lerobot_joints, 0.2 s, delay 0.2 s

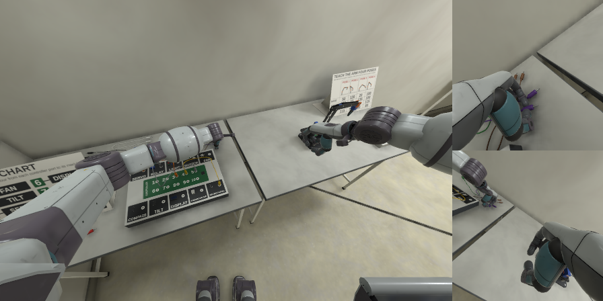R joints 113 82 -120 123 61 -40 33, 562 -373 229, 0 0 -100, 94 34 0, 5, tips 24 40 133, 27 77 136, 9 54 93. L joints 65 26 -78 80 22 -68 78, 784 69 -1, 0 0 -100, -97 -25 0, 0, tips 24 -42 133, 27 -69 135, 9 -54 92. Torso joints 546. Base. Head 0 51. Camera 133 0 740, 63 0 -78, 0 -100 0
{"right_j1.pos": 113.1, "right_j2.pos": 82.4, "right_j3.pos": -119.6, "right_j4.pos": 122.5, "right_j5.pos": 61.3, "right_j6.pos": -40.4, "right_j7.pos": 32.6, "right_grip.pos": 4, "right_thumb_x.pos": 23.7, "right_thumb_y.pos": 40.1, "right_thumb_z.pos": 133.2, "right_index_x.pos": 26.5, "right_index_y.pos": 77.3, "right_index_z.pos": 135.6, "right_middle_x.pos": 8.9, "right_middle_y.pos": 53.9, "right_middle_z.pos": 93.1, "left_j1.pos": 65.5, "left_j2.pos": 25.8, "left_j3.pos": -78.3, "left_j4.pos": 79.8, "left_j5.pos": 21.6, "left_j6.pos": -68.4, "left_j7.pos": 78.3, "left_grip.pos": 0, "left_thumb_x.pos": 23.9, "left_thumb_y.pos": -42.2, "left_thumb_z.pos": 133.3, "left_index_x.pos": 27.3, "left_index_y.pos": -69.1, "left_index_z.pos": 135.0, "left_middle_x.pos": 8.9, "left_middle_y.pos": -54.2, "left_middle_z.pos": 92.3, "t1.pos": 546.4, "forward.pos": 0.0, "left.pos": 0.0, "turn_left.pos": 0.0, "pan.pos": 0.0, "tilt.pos": 50.9}

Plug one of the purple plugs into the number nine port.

{"right_j1.pos": 113.2, "right_j2.pos": 82.4, "right_j3.pos": -119.5, "right_j4.pos": 122.5, "right_j5.pos": 61.3, "right_j6.pos": -40.4, "right_j7.pos": 32.6, "right_grip.pos": 4, "right_thumb_x.pos": 23.7, "right_thumb_y.pos": 40.1, "right_thumb_z.pos": 133.2, "right_index_x.pos": 26.5, "right_index_y.pos": 77.2, "right_index_z.pos": 135.6, "right_middle_x.pos": 8.9, "right_middle_y.pos": 53.9, "right_middle_z.pos": 92.3, "left_j1.pos": 65.4, "left_j2.pos": 25.7, "left_j3.pos": -78.4, "left_j4.pos": 79.6, "left_j5.pos": 21.7, "left_j6.pos": -68.4, "left_j7.pos": 78.2, "left_grip.pos": 0, "left_thumb_x.pos": 25.8, "left_thumb_y.pos": -52.8, "left_thumb_z.pos": 128.7, "left_index_x.pos": 29.2, "left_index_y.pos": -59.2, "left_index_z.pos": 130.5, "left_middle_x.pos": 9.0, "left_middle_y.pos": -53.5, "left_middle_z.pos": 85.3, "t1.pos": 546.2, "forward.pos": -0.1, "left.pos": 0.1, "turn_left.pos": 0.0, "pan.pos": -0.1, "tilt.pos": 50.7}
